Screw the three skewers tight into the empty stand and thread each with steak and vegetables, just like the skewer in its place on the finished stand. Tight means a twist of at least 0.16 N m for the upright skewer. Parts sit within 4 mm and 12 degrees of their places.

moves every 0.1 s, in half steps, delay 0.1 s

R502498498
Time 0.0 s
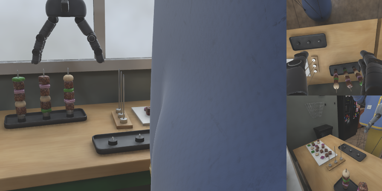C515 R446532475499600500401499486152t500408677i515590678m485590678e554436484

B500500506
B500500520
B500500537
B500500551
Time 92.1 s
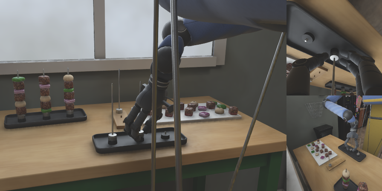C515 R500593486469593521445501417033t500472676i515527678m485527678e630486499

R502496502498422502500
R501496504498414502500e522448522
R499496504498406500500
R497496507498398500500
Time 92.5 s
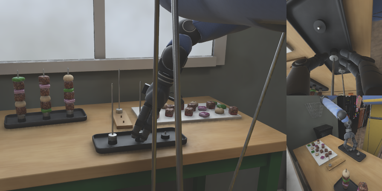C515 R500593486463593498505500400033t500472676i515527678m485527678e634476504

R496496503498392500500e450444536
R494494503498390500500
R493494503498388500500
R494496501498390500500
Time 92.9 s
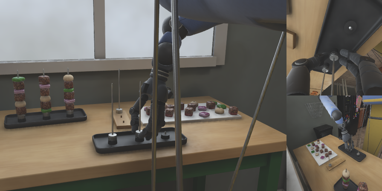C515 R500593486475592471576500435033t500472676i515527678m485527678e619465511

R492496500500390498500e355440527
R492494500502390498500e337436518
R490494500502388498500e330438505
R491496498500388498500e329442491
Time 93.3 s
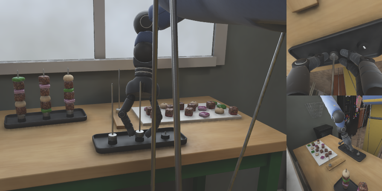C515 R500593486504593462599501512033t500472676i515527678m485527678e587452515

R491496494500392498500t500502500i500497500m500498500
R493494495502412498500t500510500i500490500m500489500
R497496496502438498500t500503499i500497499m500498499
R499496496502468498500t500500501i500499500m500499500
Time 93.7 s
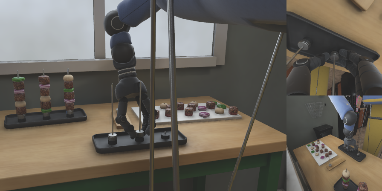C515 R499593486526593473572500570022t500477676i515521678m485521678e561442512

R500496498502494498500t500498500i500496500m500496500
R502498500500520500500i500497501m500497501
R502498500500542500500i500496500
R504498499500570500500t500501500i500499500
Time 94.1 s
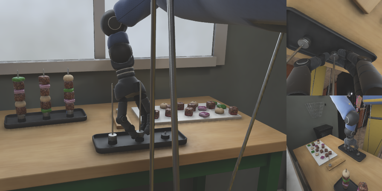C515 R500593486523592470579500561022t500475676i515519678m485520678e565444513

R504498499500596500500t500509497i500494498m500494498
R508498499500608500500t500516495i500489496m500489496
R507498497500610500500t500521492i500484494m500485494
R507498495500610502500m500488495
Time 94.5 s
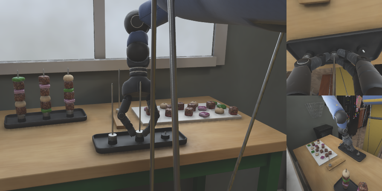C515 R500593486497593462599498489017t500477676i515518678m485516677e595456515

R507498495500610502500t500520492i500484494m500488496e653558479
R507498493498610502500e639554472
R507498493500610502500e622556465
R504498491500610502500e602556460
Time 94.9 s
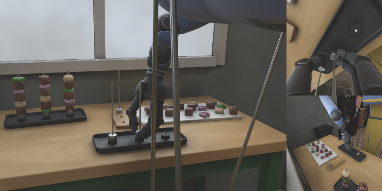C515 R500593486471593477559499419016t500478676i515517677m485515677e624467510

R504498489500610502500e580556459
R502498489500604502500e554554463
R502498489502600502500e527552469
R500498490502592502500e505550473
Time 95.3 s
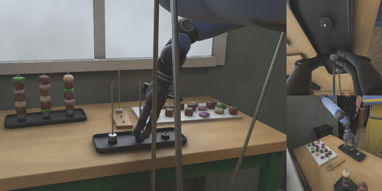C515 R500593486463593505484499401016t500478676i515517677m485515677e635479502

R500498490502582500500e486546478
R498498490502576500500e470546481
R499500492502570500500e460546483
R499498492502562500500
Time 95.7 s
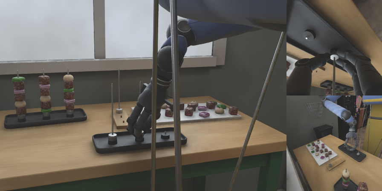C515 R500593486471592525432499427016t500478676i515518678m485516677e629489498

R497498493502556498500e450556473
R497500493502556498500t500516494i500486495m500489496
R497498493502554498500t500507497i500494498m500495498
R497498493502550498500t500499500i500501500m500501500e421524490
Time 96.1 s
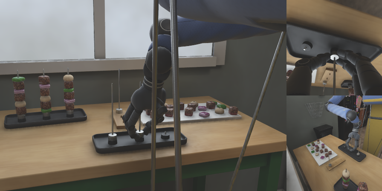C515 R500593486483593534408498460016t500478676i515518678m485516678e617500492

R497498494502534498500t500498500i500502500m500502500e438504504
Rt500497500i500503500m500503500
Rt500496500i500504500m500503500
Rt500494500i500508500m500509500
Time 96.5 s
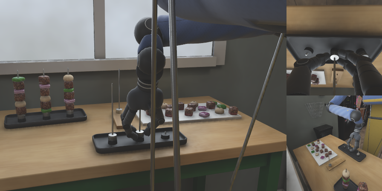C515 R500593485489593536403499474023t500475676i515521678m485520678e609500493

Rt500496500i500506500m500510500
R497498496502496500500t500498500m500507500e503490507
R500498498500476500500m500502500e532472516
R502498500500456498500
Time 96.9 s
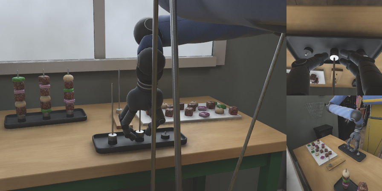C515 R500593485487592536406500467034t500471676i515527678m485528678e611498495

R504496499500446500500e579460520
R504496499498442502500
R502496500498442502500
R502496500498438502500
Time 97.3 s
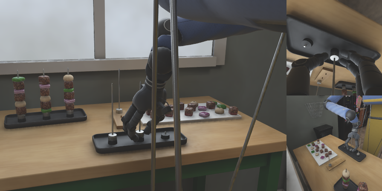C515 R500593485475593528427500432034t500471676i515527678m485527678e624490498

R502496502498432502500e560450517
R500496502498426502500
R500496502498420502500
R501498504498412502500e522450520
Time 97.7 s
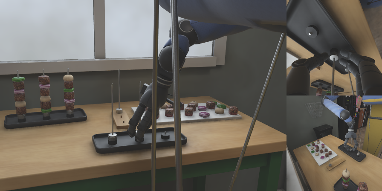C515 R500593485464593511472500404034t500471676i515527678m485527678e633480502

R499496504498406502500
R497496505498398502500
R498496502498392500500e447444534
R497496505498390500500
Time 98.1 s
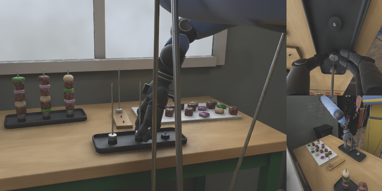C515 R500593486466593483546500411034t500471676i515527678m485527678e628468509

R493496505498390498500
R492496501500390498500
R490494500500390500500e352436526
R491494498500390498500e336436514
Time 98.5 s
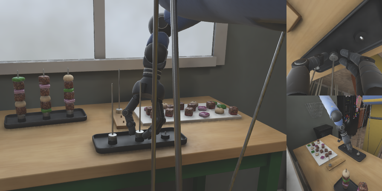C515 R500594486489592463596501474034t500471676i515527678m485527678e602456515

R491494498500390498500
R491496496500390498500
R491496496502394498500t500503500i500496500m500496500
R493496497502414498500t500511500i500489500m500489500
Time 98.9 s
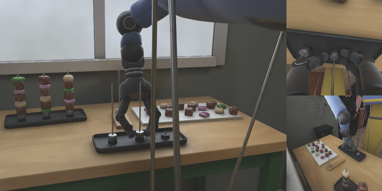C515 R499593486519593467586501552033t500471676i515527678m485527678e569444514

R497496496502440498500t500504499i500497499m500497499
R499496496502472498500t500501500i500498500m500498500
R502498498502498498500t500501500i500499500m500499500
R502498500500522500500t500510497i500492498m500492498
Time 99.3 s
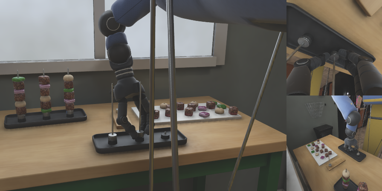C515 R499593486528592474570500572024t500475676i515522678m485522678e558440511

R500498500500544500500t500518494i500486496m500486496
R502498502500574500500t500522491i500484494m500485494
R504498501500598500500m500488496
R508498500500608500500
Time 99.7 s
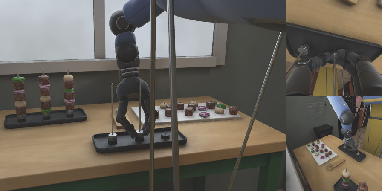C515 R499593486511592464596499528015t500479676i515518677m485516676e578448515

R510498498500610502500m500488496e662556504
R507498497500610502500i500486495
R507498495498612502500
R507498493498612502500
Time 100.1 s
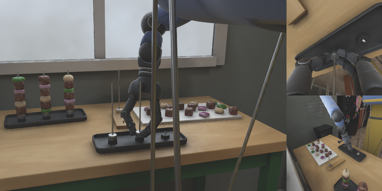C515 R500593486481593467586499448015t500479676i515517677m485516677e611460514

R507498493500610502500
R504498491500608502500e597552464
R504498489500606502500e573550464
R502498487500602502500e549552466
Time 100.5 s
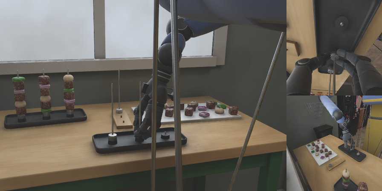C515 R500593486464593492521499402015t500479676i515517677m485516677e631472506

R502498487500598502500e527552469
R500498488500590502500e505550473
R500498488502582502500e486548478
R498498488502578500500
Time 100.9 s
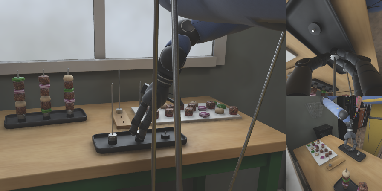C515 R500593486466592517455499411015t500479676i515517677m485516677e632482501

R498498490500572500500
R496498491502564500500
R496498491502558500500e448556471
R496498491502558498500t500516494i500489496m500490496e440558471
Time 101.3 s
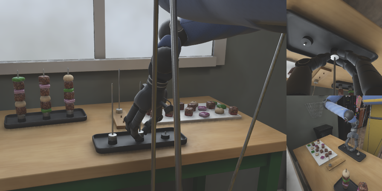C515 R500593486477592530418498443015t500479676i515518677m485516677e623493496

R496498491502556498500t500506498i500496499m500496499
R495498493502548498500t500499500i500501500m500501500e421522492
R497498493502528498500t500498500i500502500m500502500e446500504
R497498494502506498500t500497500i500504500m500503500
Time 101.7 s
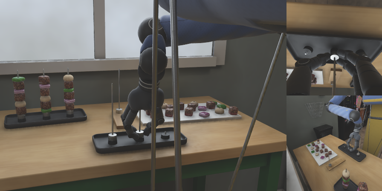C515 R500593485488592536404499472019t500477676i515519677m485518678e610499494

R499498496502480498500t500497500i500505500m500504500
R502498498500460498500t500494500i500507501m500508500
R504496499500450500500
R502496500500444502500t500497500i500504500
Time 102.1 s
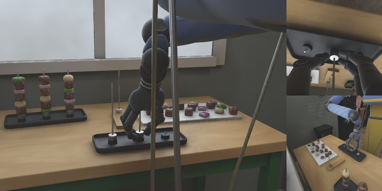C515 R500593485481593533413500450031t500471676i515525678m485525678e618495496

R500496502500442502500i500502500e571452521
R500496502498440502500i500502500
R500496500498432502500
R500496502498426502500
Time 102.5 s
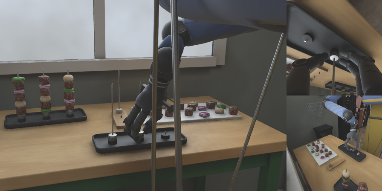C515 R500593485469593521445500417034t500471676i515527678m485527678e630486500

R503496504498422502500
R501496504498414502500e522446522
R499496504498406502500
R497496505498398500500
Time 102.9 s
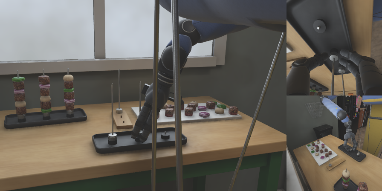C515 R500593486462593498505500400034t500471676i515528678m485527678e633475504

R496496503498392500500
R495494505498390500500e420442539
R494496503498390500500
R492496501500390500500
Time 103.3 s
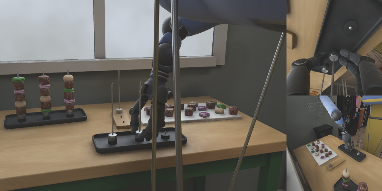C515 R500594486475592471576500436034t500471676i515528678m485527678e618464512

R492496501500390498500
R490494502500390498500e334436517
R490494500500390498500
R491494498502388498500
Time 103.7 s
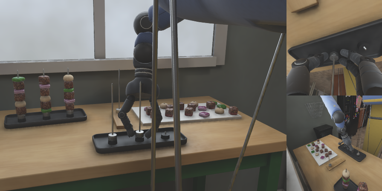C515 R500594487504592462599501512034t500471676i515528678m485527678e586451516

R493494495502392498500t500503500i500497500m500497500
R495494495502412498500t500511500i500489500m500489500
R497496496502438498500t500504499i500497499m500498499
R500496498500466498500t500501500i500499500m500499500
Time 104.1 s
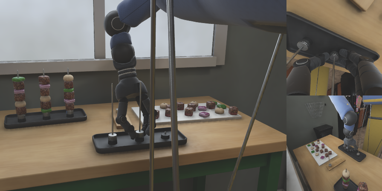C515 R499593486526593473572500570022t500476677i515521678m485521678e560441512

R502498498500488498500t500501500i500499500m500499500
Rt500510498i500493499m500493499
R498498498t500518494i500486496m500487496
Rt500522491i500484494m500484494
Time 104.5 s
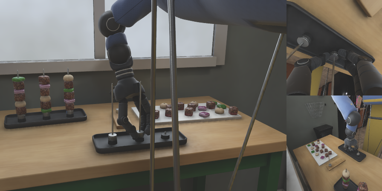C515 R499593486528592474568500574018t500477676i515519677m485517677e558441511

R500496500502506500500m500488496
R500496500502526500500t500521491
R502496502500550500500i500486495
R505496503500580500500
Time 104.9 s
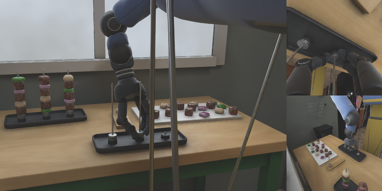C515 R499593486523592470580499559016t500479676i515518677m485516676e565444513

R507496503500602500500
R508496500500610502500
R508496500500610502500
R508496499498610502500e659554491
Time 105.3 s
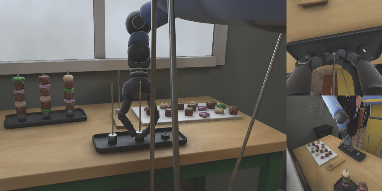C515 R500593486496593463599499486016t500479676i515518677m485516677e596455515

R507498497498612502500
R507498495500612502500
R507496493500612502500
R506496491500610502500
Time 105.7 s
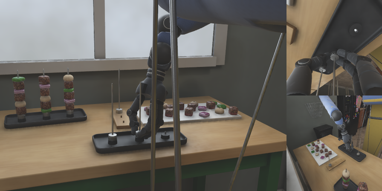C515 R500593486470593479556499417016t500479676i515518677m485516677e624467510

R504496491500606502500e573550464
R502496489500602502500e547548467
R502496489500598502500e525550469
R500496490500590502500t500520492m500488495e505548475
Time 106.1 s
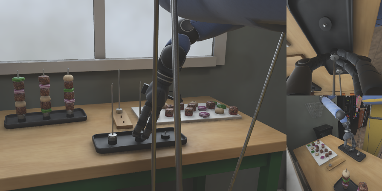C515 R500593486463593506483499402015t500479676i515518677m485516677e634478503

R498496490502582502500e486546478
R498496490502578500500e470546481
R498496490502570500500e458546481
R497496493502564500500
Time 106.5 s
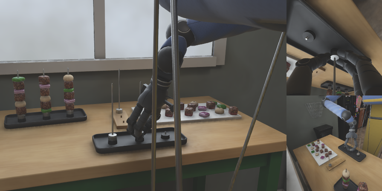C515 R500593486472593525432499427015t500479676i515518677m485517677e628488499

R497496493502560500500e450558471
R497496493502558500500t500514494i500489496m500490496
R495496493502554500500t500505498i500496499m500496499
R495496495502548498500t500499500i500501500m500501500e424520494
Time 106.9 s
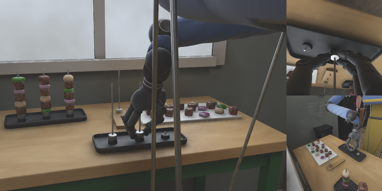C515 R500593486484593534408498462016t500479676i515518677m485517677e616499493

R497496494502528498500t500498500i500502500m500502500
R497498496502504498500t500497500i500504500m500503500
R499498496502478498500t500497500i500504500m500504500
R502498498502460500500t500494500i500507501m500508500e556472514
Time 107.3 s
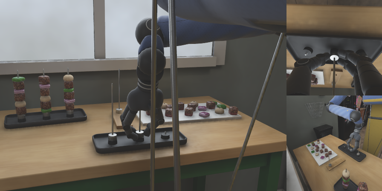C515 R500593485487593535406500466023t500475676i515521677m485520678e612499493

R504498499500450500500
R502496502498444500500t500497500
R502496502498442502500
R502494500498438502500i500501500
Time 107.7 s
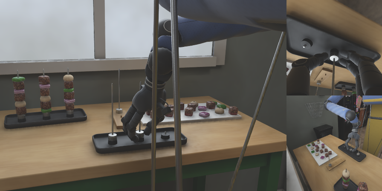C515 R500594485475593528427500432033t500471676i515526678m485527678e625491497

R502494500498432502500e561450519
R500496502498426502500
R501498504498420502500
R501496506498414502500e524448522
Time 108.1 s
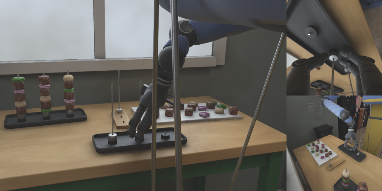C515 R500594485465593510473500404034t500471676i515527678m485527678e633481501

R499494504498406502500
R499496504498398502500
R497496505498394500500e448444536
R495496505498390500500
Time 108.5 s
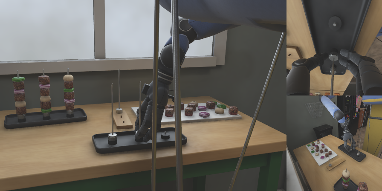C515 R500594486466593483546500411034t500471676i515527678m485527678e628470508

R493494503498390500500
R492494501498390498500
R492496501500390498500e350438526
R492496500500390498500
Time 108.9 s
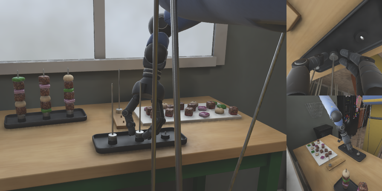C515 R500594486490592463596500474034t500471676i515527678m485527678e603458515

R492494500500390498500
R491494498502390498500
R491496496502394498500t500504500i500496500m500497500
R493496495502414498500t500511500i500489500m500489500
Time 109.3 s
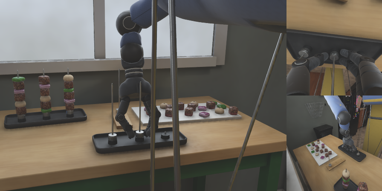C515 R499594486519593467586501552033t500471676i515527678m485527678e569446514

R495494497502440498500t500505499i500497499m500497500
R500496498t500502500i500498500m500499500
R502498498500498498500i500496500m500496500
R504498499500522500500i500496500m500496500
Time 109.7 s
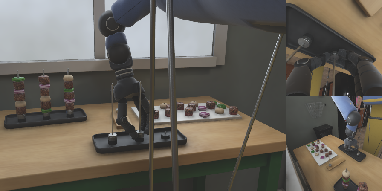C515 R499593486528592473570500572023t500476677i515521678m485522678e559442511

R502498500500544500500i500496500
R502498500500574500500t500504499
R504498499500598500500t500512496i500493498m500494498
R507498497500608500500t500519493i500487495m500488495e653554512
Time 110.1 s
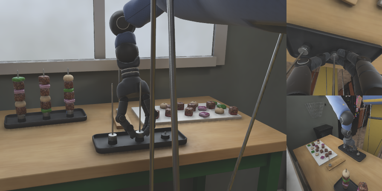C515 R499593487512592464596499528018t500477676i515518678m485518678e579449515

R507498497500610502500t500520491i500485494m500486494e659558501
R507498495500610502500t500521491i500485494m500486495e661558490
R507498493498612502500
R507496493498612502500
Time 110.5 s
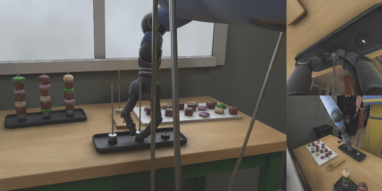C515 R500593486482593467586499448015t500478676i515516677m485516677e611461513

R506496491500610502500m500488495
R504498489500610502500e599554461
R502498487500610502500
R502496487500604502500
